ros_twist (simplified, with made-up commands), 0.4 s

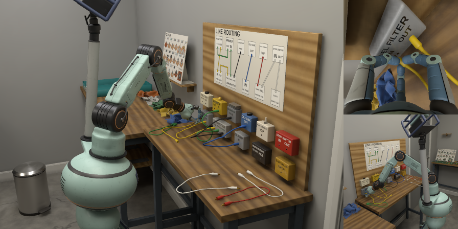R 563 364 46, 79 13 -60, -60 -10 -80, 9, tips 0 -11 132, 12 6 134, -12 7 134. Base. Camera -288 -1510 714, 33 90 -29, 94 -35 -2

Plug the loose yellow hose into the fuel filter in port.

twist: {linear: {x: -0.024, y: 0.006, z: -0.006}, angular: {x: 0.00, y: 0.00, z: 0.00}}
gripper: {position: 0.000}
thumb: {thumb_x: 0.000, thumb_y: 0.000, thumb_z: 0.000}
index: {index_x: -0.002, index_y: 0.000, index_z: -0.002}
middle: {middle_x: 0.003, middle_y: -0.003, middle_z: -0.003}
cmd_vel: {linear: {x: 0.000, y: 0.000}, angular: {z: 0.000}}
